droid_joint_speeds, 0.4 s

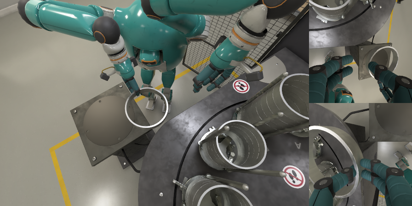R joints 145 51 -85 102 -65 74 38, 436 38 359, 25 25 -93, -66 -66 -36, 0, tips 0 -10 145, 12 7 146, -12 7 146. L joints 163 2 103 90 -114 -115 76, 439 266 483, 23 -26 -94, 63 -70 34, 27, tips 0 23 146, 12 -22 147, -12 -22 147. Torso joints 430. Camera 668 199 853, -37 -15 -92, -23 97 -6

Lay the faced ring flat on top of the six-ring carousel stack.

[0.06, -0.50, 0.17, -0.88, 0.19, 0.28, -0.63, 1.00, 0.000, 0.000, 0.000, 0.000, 0.000, 0.000, 0.000, 0.000, 0.000, 0.00, -0.08, 0.04, 0.06, 0.10, 0.06, 0.18, 0.78, 0.000, 0.000, 0.000, 0.000, 0.000, 0.000, 0.000, 0.000, 0.000, 0.001]
